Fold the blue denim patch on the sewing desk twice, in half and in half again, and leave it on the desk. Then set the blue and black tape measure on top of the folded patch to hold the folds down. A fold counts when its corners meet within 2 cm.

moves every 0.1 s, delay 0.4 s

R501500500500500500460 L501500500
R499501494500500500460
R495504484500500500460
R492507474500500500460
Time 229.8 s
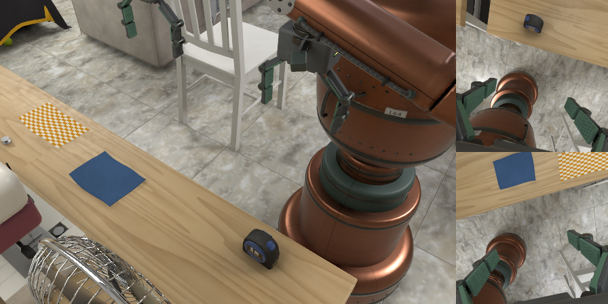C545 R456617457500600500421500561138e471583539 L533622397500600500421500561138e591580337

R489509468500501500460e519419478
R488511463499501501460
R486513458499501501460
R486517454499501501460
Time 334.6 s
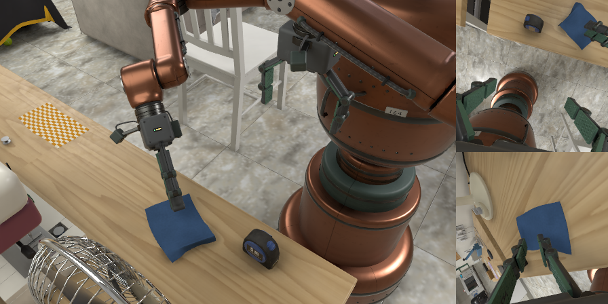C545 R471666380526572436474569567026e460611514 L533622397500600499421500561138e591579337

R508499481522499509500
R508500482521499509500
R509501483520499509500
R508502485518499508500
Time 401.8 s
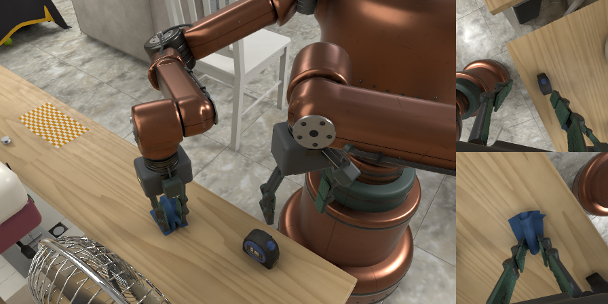C545 R468674375500600500588500547027e464627462 L528639354500600499403500476085e610580327

hold
hold
hold
hold
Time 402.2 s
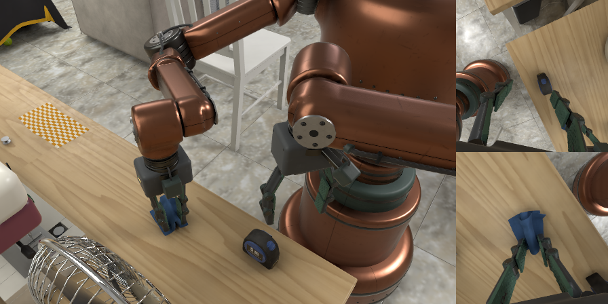C545 R468674375500600500588500547027e464627462 L528639354500600499403500476085e610580327

hold
hold
hold
hold
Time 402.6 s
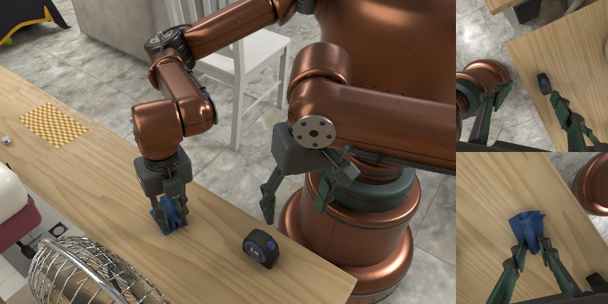C545 R468674375500600500588500547027e464627462 L528639354500600499403500476085e610580327

hold
hold
hold
hold
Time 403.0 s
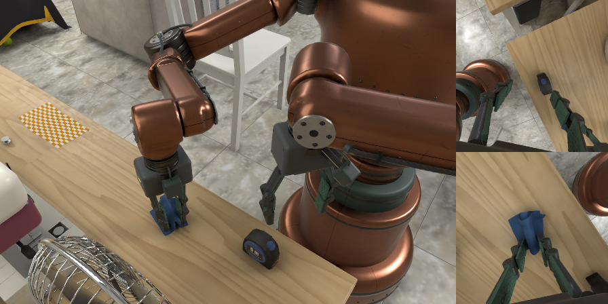C545 R468674375500600500588500547027e464627462 L528639354500600499403500476085e610580327

hold
hold
hold
hold
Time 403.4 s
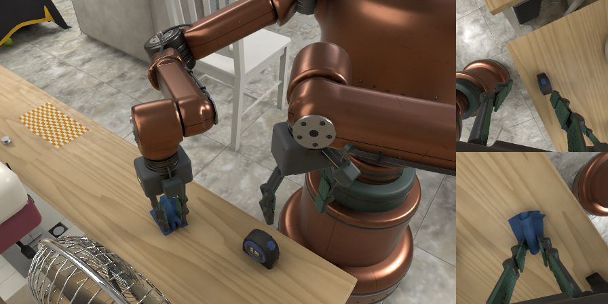C545 R468674375500600500588500547027e464627462 L528639354500600499403500476085e610580327

hold
hold
hold
hold
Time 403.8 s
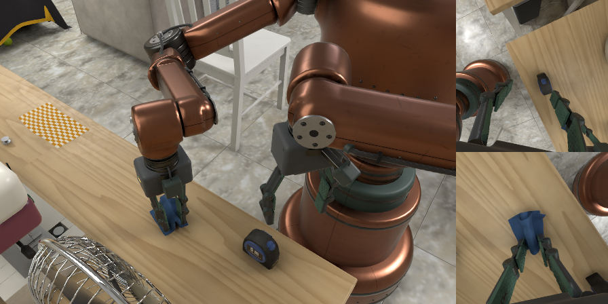C545 R468674375500600500588500547027e464627462 L528639354500600499403500476085e610580327

hold
hold
hold
hold
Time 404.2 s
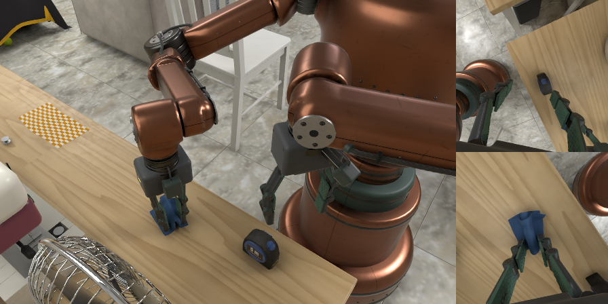C545 R468674375500600500588500547027e464627462 L528639354500600499403500476085e610580327

hold
hold
hold
hold
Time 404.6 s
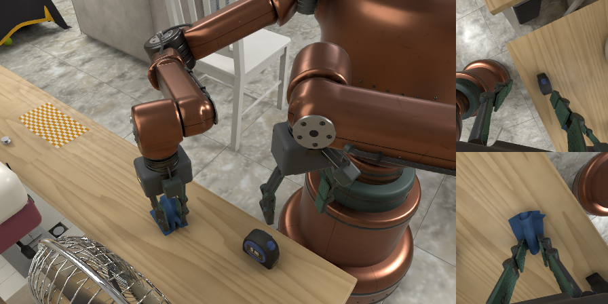C545 R468674375500600500588500547027e464627462 L528639354500600499403500476085e610580327

hold
hold
hold
hold
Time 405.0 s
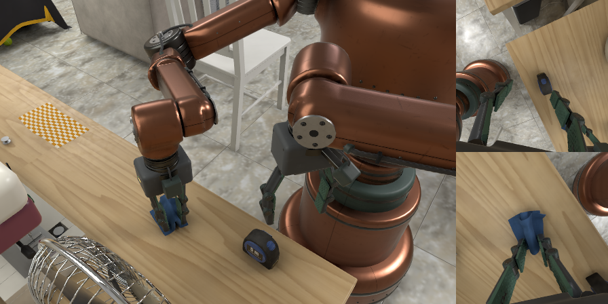C545 R468674375500600500588500547027e464627462 L528639354500600499403500476085e610580327

hold
hold
hold
hold
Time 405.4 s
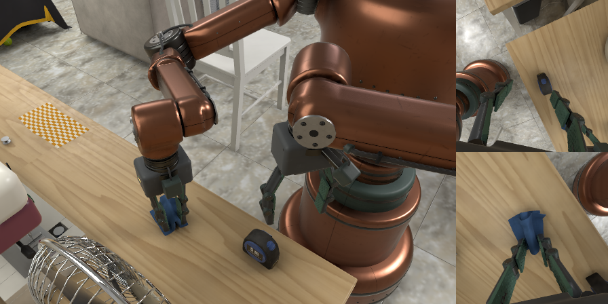C545 R468674375500600500588500547027e464627462 L528639354500600499403500476085e610580327

R501499500500500500507
R501497500500500500515
R500495500
R500492500500500500517
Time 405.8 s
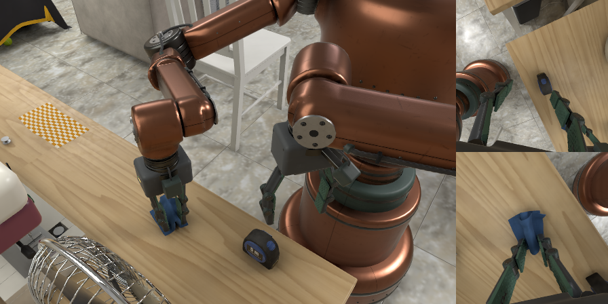C545 R468674375500600500588500547027e464627462 L528639354500600499403500476085e610580327

R500491500
R501491500500500500520
R500493501
R500494501500500500522
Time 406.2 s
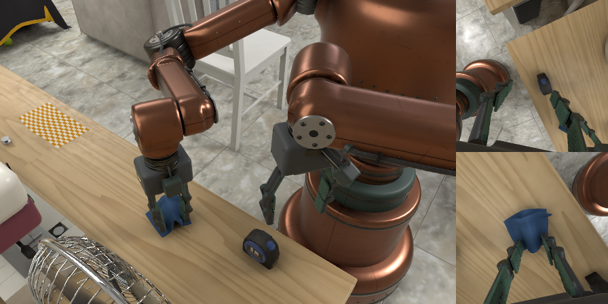C545 R469673375500600500588500547048e463626462 L528639354500600499403500476085e610580327

hold
R500498500
hold
R500500500500500500514
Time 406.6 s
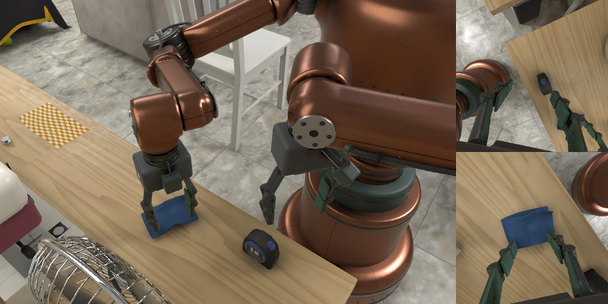C545 R469670375500600500588500547075e463625462 L528639354500600499403500476085e610580327

R501501500
R501502500500500500522
R501503500
R500504501
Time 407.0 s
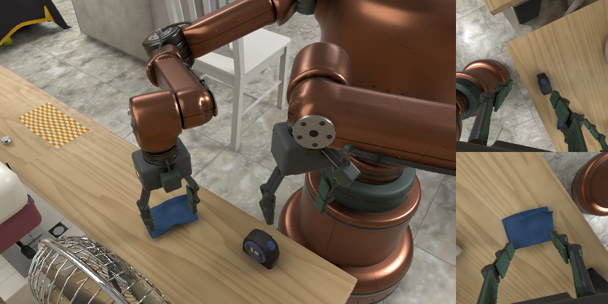C545 R468670375500600500588500547088e463625462 L528639354500600499403500476085e610580327

R500503501
hold
R500500500
hold
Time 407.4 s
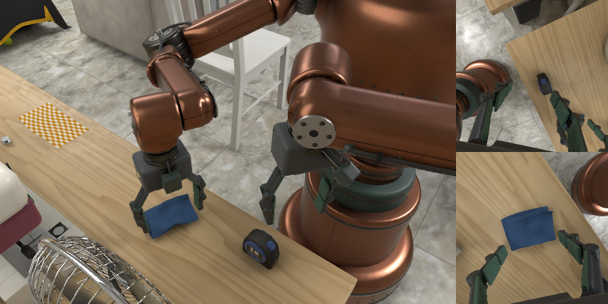C545 R469670375500600500588500547109e463625462 L528639354500600499403500476085e610580327

hold
R500503500500500500510
R499507501
R499510501
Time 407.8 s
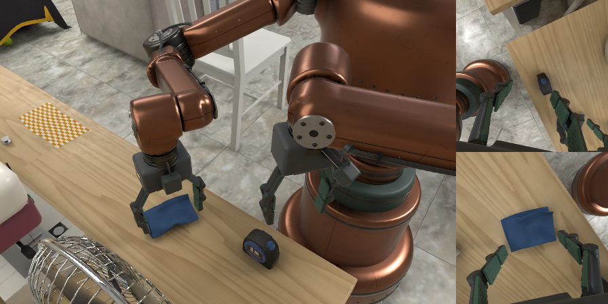C545 R468671375500600500588500547110e463625462 L528639354500600499403500476085e610580327

R500511501
R501511500
R501511500
R501510500
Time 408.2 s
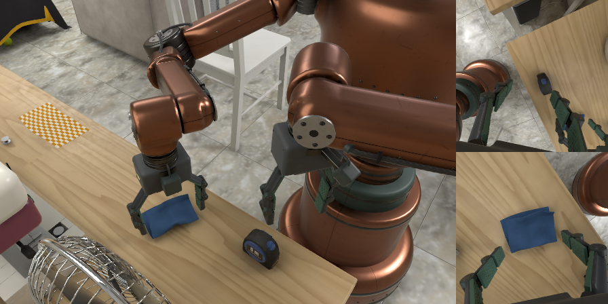C545 R468673375500600500588500547119e463626462 L528639354500600499403500476085e610580327

R500508500500500500495
hold
R500501501500500500491
R501501501
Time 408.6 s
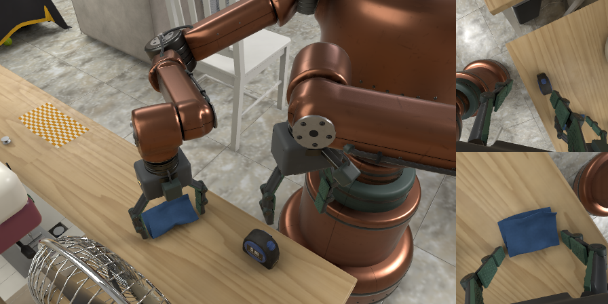C545 R468677375500600500588500547119e464628463 L528639354500600499403500476085e610580327

R501502501500500500492
R501501500
R501501500500500500490
R500501500
